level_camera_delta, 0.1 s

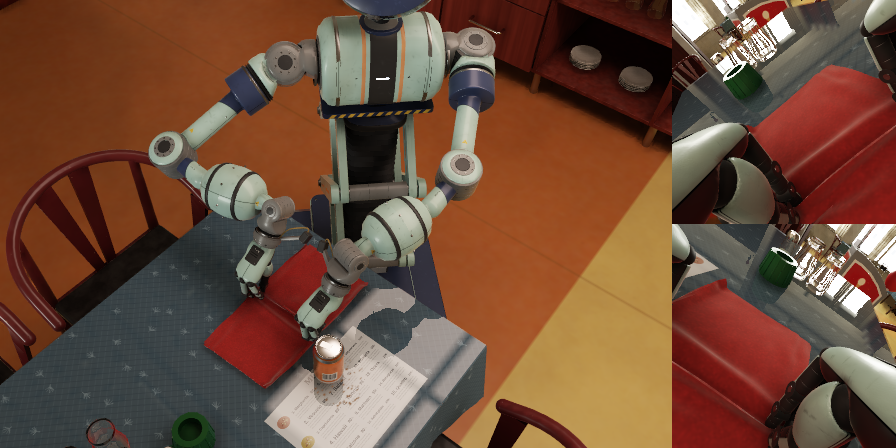R -168 1369 908, 2 100 0, -63 1 -78, 0, tips 16 39 125, 25 51 126, 6 50 125, -10 43 56. L -42 1368 804, 0 100 -1, 70 0 71, 0, tips 14 -38 126, 24 -49 125, 2 -47 125, -10 -43 56. Camera 1384, 1 78 63, 100 -1 0

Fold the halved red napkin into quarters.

R498484500500500501500t502522491i497490496m499491495r500500500 L501484499500499500501t503476491i497509496m503508495r500501500
